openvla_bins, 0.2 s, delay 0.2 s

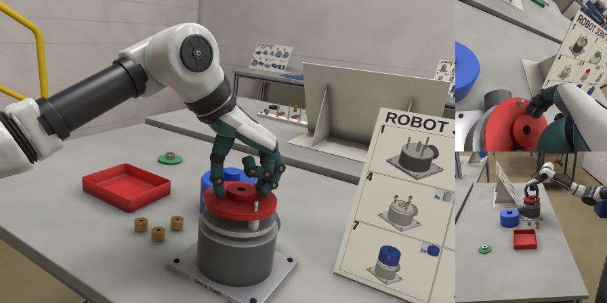R 22 55 569, -8 94 33, 94 -4 35, 55, tips 15 12 124, 23 82 126, 6 82 125, -10 40 66, -21 39 60. Base. Camera 387, 8 -94 -33

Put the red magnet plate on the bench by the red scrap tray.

127 129 129 128 128 128 148 128 128 128 128 128 128 128 128 128 128 128 128 128 128 128 128 128 128
